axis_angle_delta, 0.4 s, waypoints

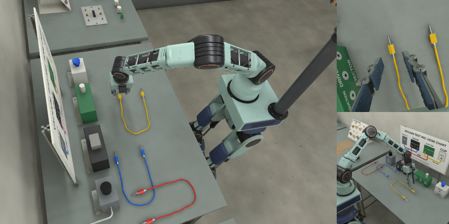R 566 -169 98, 0 -34 -94, -100 -1 1, 45. Camera 641 589 1061, -24 -52 -82, -96 24 13

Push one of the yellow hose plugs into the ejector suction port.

position: 0.2 -0.3 -0.3; rotation: -0.17 -0.93 -0.33 0.7
